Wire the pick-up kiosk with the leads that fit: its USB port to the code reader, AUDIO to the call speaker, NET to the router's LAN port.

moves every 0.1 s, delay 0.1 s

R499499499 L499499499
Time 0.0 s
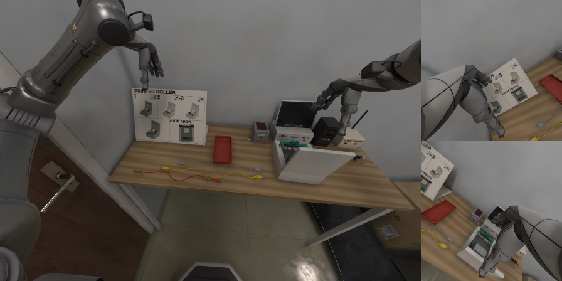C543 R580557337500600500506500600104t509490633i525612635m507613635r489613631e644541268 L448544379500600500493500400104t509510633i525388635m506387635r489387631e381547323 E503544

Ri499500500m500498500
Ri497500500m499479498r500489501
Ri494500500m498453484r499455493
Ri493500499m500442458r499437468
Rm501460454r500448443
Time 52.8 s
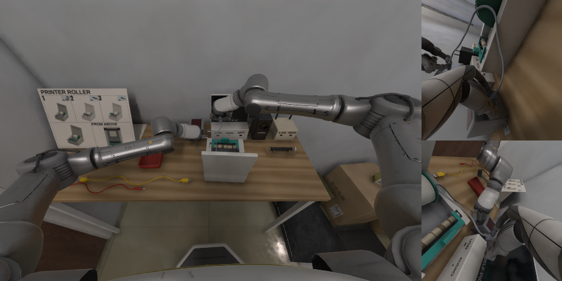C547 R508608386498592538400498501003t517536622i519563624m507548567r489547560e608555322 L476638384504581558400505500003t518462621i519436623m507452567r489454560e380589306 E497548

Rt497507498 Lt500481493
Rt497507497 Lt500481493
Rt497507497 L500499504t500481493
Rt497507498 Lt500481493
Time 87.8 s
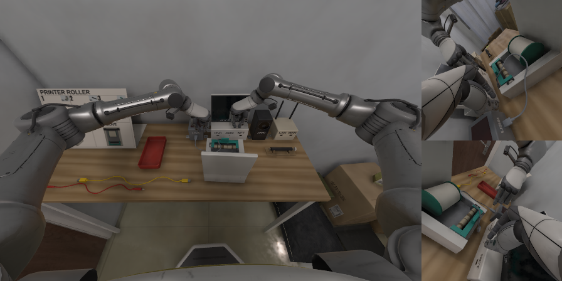C547 R531617383500600501400500504000t517543635i517559636m507548580r489543571e614559316 L488618378500600507400499504000t517459634i518439636m507454580r489457572e396563325 E497548

R506512488499501500500t501510497i502490497m500499498r500500499 L519512501494502500500t501496500i501505500
R502523491t502519493i503480492m500500496r500500497 L513520500t501496499i501504499r500500499
R500532493t503528487i505472486m500500496r500500497e498515500 L508526500t501486495i502514494m500499498r500500497
R499529496t503528487i504472485m500500497r500500497 L503524500t503477490i504523489m500500496r500500497
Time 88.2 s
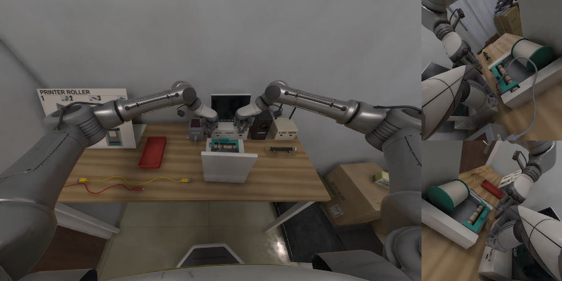C547 R534625379500600500400500506000t518546634i521556636m507547577r489543569e615563314 L495625378499600499400499506000t517456634i518443636m507453580r489456571e404568327 E497548

R499519498t503528487m500500497r500500497 L499516499t503472487i505528486r500500497
R499507498t503527487m500500497r500500497 L498506499t503472487i505528486m500500497r500500497
R500502497t503528487m500500497r500501497 Lt503473487m500500497r500500497
Rt503528487m500500497r500501497 Lt503473487m500500497r500500497
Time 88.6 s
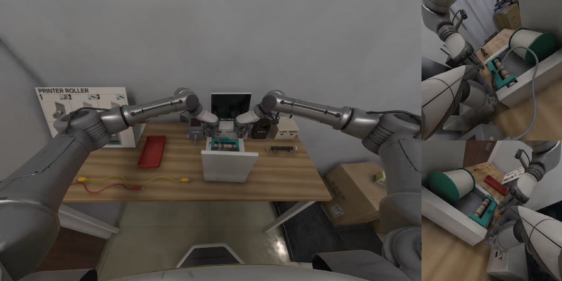C547 R534630378500600500400500506000t518546634i518556635m507547574r489543565e616564313 L495629378500600500400500506000t518454634i519445635m507453575r489456567e405570327 E497548

R499499499t503528487m500500497r500501497 Lt503473487m500500497r500499497
Rt503528487m500500497r500501497 Lt503473488m500500497r500499497
Rt503528487m500500497r500501498 Lt503473488m500500497r500499497
R498498499t503528487m500501498r500501499 Lt503473487m500500497
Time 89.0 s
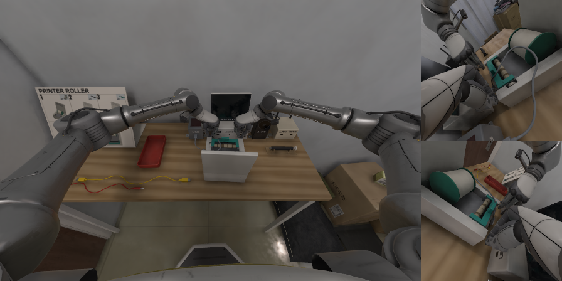C547 R534630378500600500400500506000t518546634i518556635m507547570r489545561e615564314 L495629379500600500400500506000t518454634i519444635m507453571r489455563e405570327 E497548

Rt503528487m500501498r500501499 Lt503473487i505528486m500499497r500499498
Rt503528487r500501499 Lt503473487r500499499
Rt503528487 Lt503473487m500499499r500498499
Rt503528487 Lt503473487
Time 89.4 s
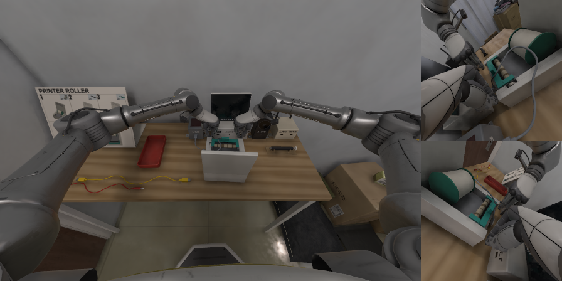C547 R534630378500600500400500506000t518546634i518556635m507548567r489546560e615564314 L495629379500600500400500506000t518454634i518444636m507452568r489453560e405570327 E497548

Rt503528487 Lt503473487
R499499497t503528487 L499499498t503473487
R499498495t503528487 L498499496t503473487
R499498494t503528487 L498499494t503473487
R499499493t503528487 L499499494t503473487
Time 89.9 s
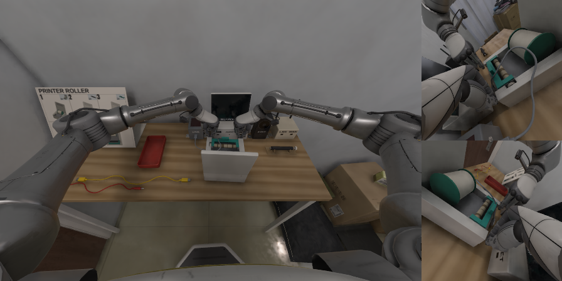C547 R534630377500600500400500505000t518546634i518556635m507548567r489546560e616564313 L495629377500600500400500506000t518454634i518444636m507452568r489453560e404570326 E497548

R499499494t503528487 L499499495t503473487
R500499495t503528487 Lt503475489i505525488
R499499495t503528487 L499499495t503473487i506528486e501498501
R499499494t503528487 L499499494t503473487
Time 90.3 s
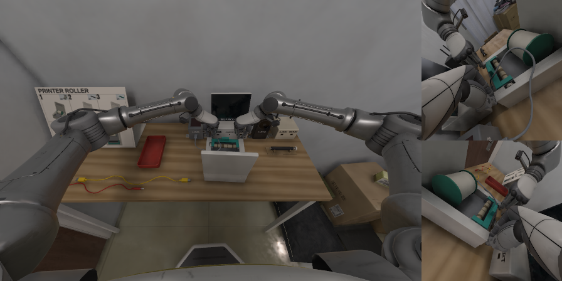C547 R534630375500600500400500506000t518546634i518556635m507548567r489546560e617564312 L495629376500600500400500506000t518454634i518444636m507452568r489453560e403569326 E497548

R499499494t503528487 L499499494t503473487
Rt503528487 Lt503473487
Rt503528487 Lt503473487
Rt503528487 Lt503473487
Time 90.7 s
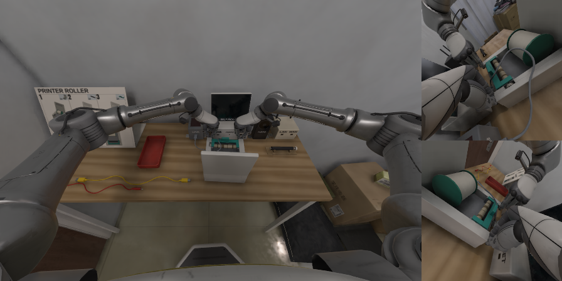C547 R534630375500600500400500506000t518546634i518556635m507548567r489546560e617564311 L495629376500600500400500506000t518454634i518444636m507452568r489453560e403569325 E497548

Rt503528487 Lt503473487
R499499495t503528487 Lt503473487
R499499494t503528487 L499499494t503473487
R499499493t503528487 L499499493t503473487
Rt503528487 Lt503473487
Rt503528487 Lt503473487
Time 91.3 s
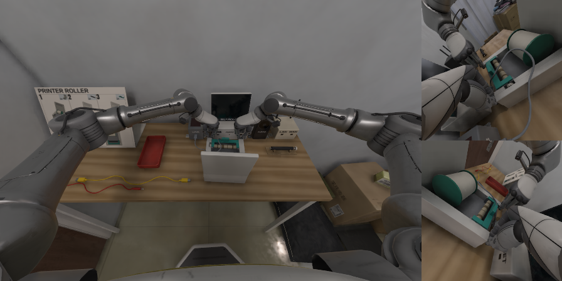C547 R534630374500600500400500506000t518546634i518556635m507548567r489546560e618564311 L495629375500600500400500506000t518454634i518444636m507452568r489453560e402569325 E497548

Rt503528487 Lt503473487
Rt503528487 Lt503473487
Rt503528487 Lt503473487
Rt503528487 Lt503473487
R498499495t503528487 L499499495t503473487
R498499494t503528487 L499499494t503473487
R498499492t503528487 L498499491t503473487
R498499490t503528487 L499499489t503473487
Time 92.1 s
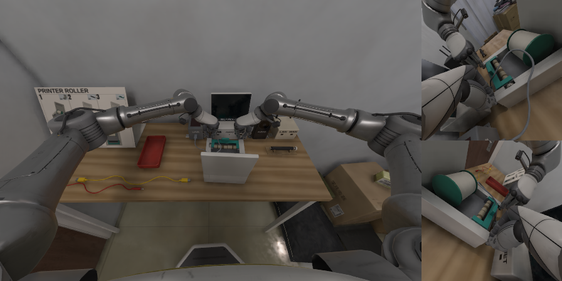C547 R534630373500600500400500506000t518546634i518555635m507548567r489546560e618563311 L495629374500600500400500506000t518454634i518444636m507452568r489453560e402569325 E497548

R498499488t503528487 L499499488t503473487
R499499487t503528487 L499499487t503473487
R499499486t503528487 L498499487t503473487
R498499486t503528487 L498499486t503473487
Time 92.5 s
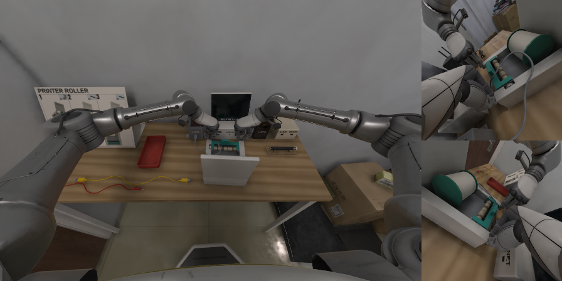C547 R534630370500600500400500506000t518546634i518555635m507548567r489546560e619563309 L495629371500600500400500506000t518454634i518444636m507452568r489453560e400569324 E497548

R498499486t503528487 L498499487t503473487
R499499488t503528487 L499499488t503473487
R499499489t503528487 L499499489t503473487
R498499490t503528487 L499499489t503473487
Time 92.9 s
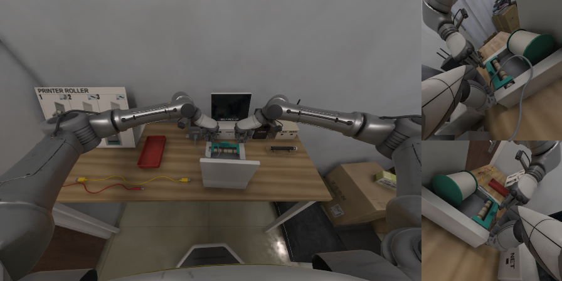C547 R534630367500600500400500506000t518546634i518555635m507548567r489546560e621563308 L494629368500600500400500506000t518454634i518445636m507452568r489453560e398569323 E497548

R498499491t503528487 Lt503473487
Rt503528487 L499499493t503473487
Rt503528487 Lt503472487
Rt503528487 Lt503472487
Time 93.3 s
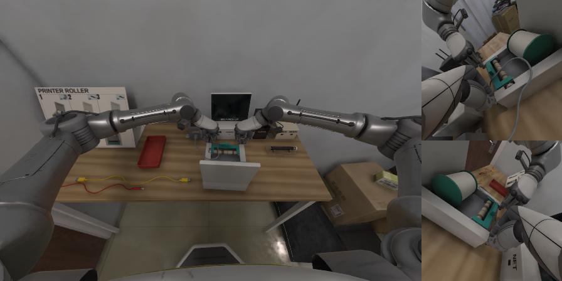C547 R533630366500600500400500506000t518546634i518555635m507548567r489546560e621563308 L494629367500600500400500506000t518454634i518445636m507452568r489453560e397570323 E497548

Rt503528487 Lt503473487
R499496499t503524489i505476488m500500501r500500501 L499495499t503472487
R499490504501500500500t500508496i501493496m500499506r500498505 L498488503t503472487
R495482510504499500500t498488500i499513501m500498509r500497507 L493477507503498500500t503473487
R487476514510497499500t497482501i499515500m500499507r500499506 L486468508507495500500t503473487
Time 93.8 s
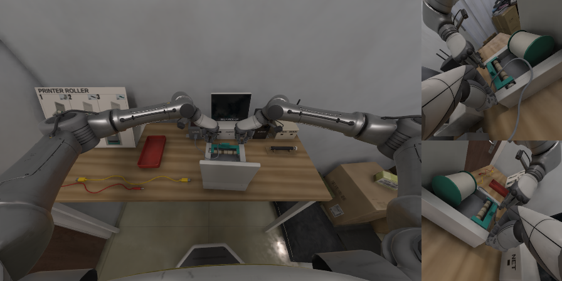C547 R533627368500600501400500505000t518545634i518557635m507547571r489545563e621562309 L494626369500600500400500506000t518454634i518445636m507452568r489453560e397567324 E497548

R479478515511496499500t497483501i498516501r500499506 L477470508507494500500t503473487e479482494
R473484514508497500500i499509500m500500502r500499505e483497517 L469480509t503473487
R473492511504499500500m499500502 L468490509502499500500t503473487
R477496507m499500502r500500501 L473496508t503473487
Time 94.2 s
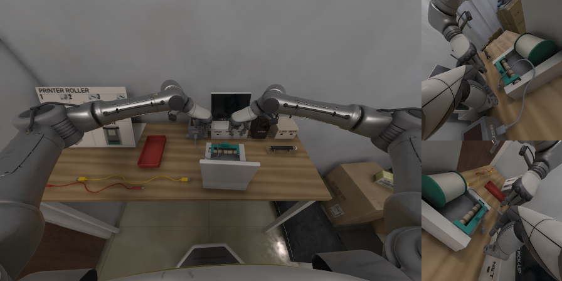C547 R525619375500599514400500501016t515528634i516573636m507547577r489543571e615559315 L484615374499600508400500500000t518454634i518445636m507452568r489453560e388561321 E497548

R485498503m500500502 L482498504500500500500t503473487
R494499500m500500502 L492498500t503473487
Lt503473487
Lt503473487
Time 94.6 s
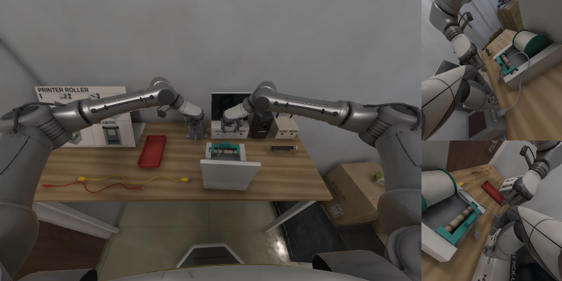C547 R520619377501599514400500501017t515527634i516574636m507547579r489543571e613560317 L478614375500600509400500500000t518454634i518445636m507452568r489453560e385560319 E497548

Lt503473487
L500500499t503473487
Lt503473487
L500500499t503473487
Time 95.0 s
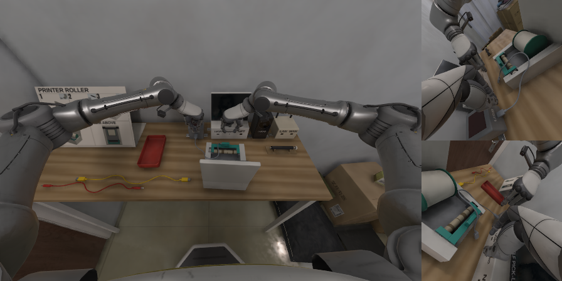C547 R520619377500599514400500501017t515527634i516574636m507547580r489543571e613560317 L478615375500600508400500500000t518454634i518445636m507452568r489453560e385560319 E497548

Lt503473487
Lt503473487
Lt503473487
Lt503473487
R500500499 Lt503473487
R500500499499502501500 Lt503473487
R499501499497503503500 Lt503473487
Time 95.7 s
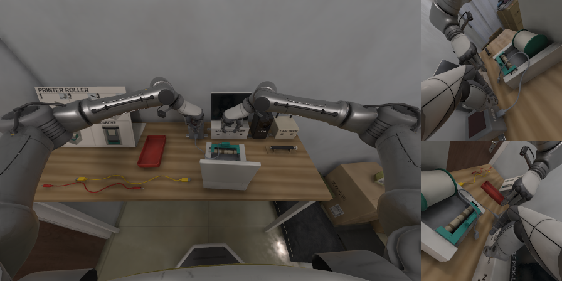C547 R520619377500599514400500502017t515527634i516574636m507547580r489543571e613560317 L478615375500600508400500500000t518454634i518445636m507452568r489453560e385560319 E497548

R499504499494505505500 Lt503473487
R498506499493506506500 Lt503473487
R497507500493507507500 Lt503473487
R497508499493507507500 Lt503473487
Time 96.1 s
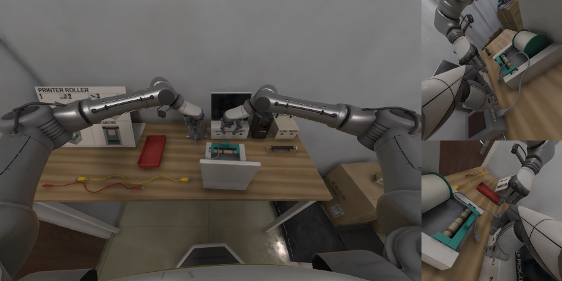C547 R519621377492600505401492511017t515527634i516574636m507547580r489543571e613564316 L478615375500600508400500500000t518454634i518445636m507452568r489453560e385560319 E497548

R497508499493507507500 Lt503473487
R496508499493507507500 Lt503473487
R495510499493507507500 Lt503473487
R495511499493507507500 Lt503473487
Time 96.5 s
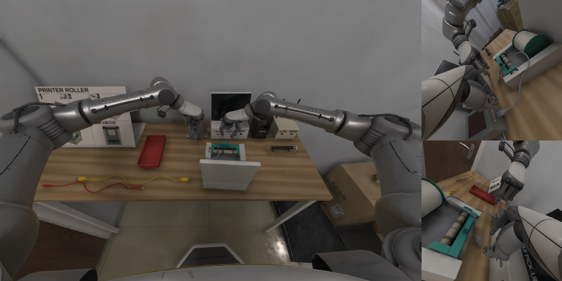C547 R517626376482598495404483522017t515527634i516574636m507547580r489543571e613569315 L478615375500600508400500500000t518454634i518445636m507452568r489453560e385560320 E497548

R495513499493507506500 Lt503473487
R495513499493507506500 Lt503473487
R495511499494505505500 Lt503473487
R496507499496504504500 Lt503473487
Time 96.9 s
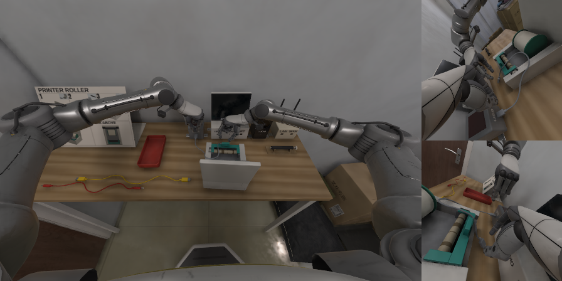C547 R514631376473595487408478533017t515527634i516574636m507547580r489543571e612574314 L478615375500600508400500500000t518454634i518445636m507452568r489453560e385560319 E497548

R498504499 Lt503473487
Lt503473487
R499499499 Lt503473487
Lt503473487
Lt503473487
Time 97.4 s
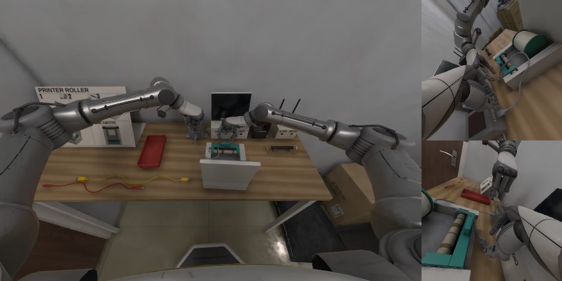C547 R514632376471595487409477535017t515527634i516574636m507547580r489543571e612576314 L478615375500600508400500500000t518454634i518445636m507452568r489453560e385560320 E497548

R499502498 Lt503473487
R498504498499501501500 Lt503473487
R497507497499502501500r500501501 Lt503473487
R497510497498502501500 Lt503473487
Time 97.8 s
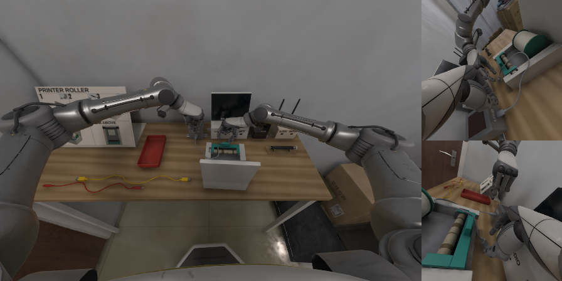C547 R513634376470594487410476536017t515527634i516574636m507547580r489543571e611577313 L478615375500600509400500500000t518454634i518445636m507452568r489453560e385560320 E497548

R497512497498502502500 Lt503473487
R497511497498503502500e496506499 Lt503473487
R497508497 Lt503473487
R498506498 Lt503473487
